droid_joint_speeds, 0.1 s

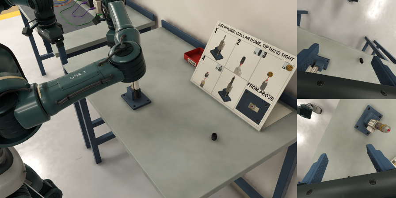R joints 100 22 -86 84 -81 99 -61, 490 -72 288, -1 0 -100, 82 57 -1, 81. L joints 104 41 -83 125 109 -97 86, 330 124 290, 0 0 -100, 0 100 0, 110. Torso joints 467. Base. Camera -33 -880 850, 48 62 -62, 75 -66 -7

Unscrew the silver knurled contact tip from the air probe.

[0.00, -0.29, -0.08, -0.43, -0.09, -0.05, 0.49, 0.30, 0.00, 0.00, 0.00, 0.00, 0.00, 0.00, 0.00, 0.00, 0.000, 0.000, 0.000, 0.00]
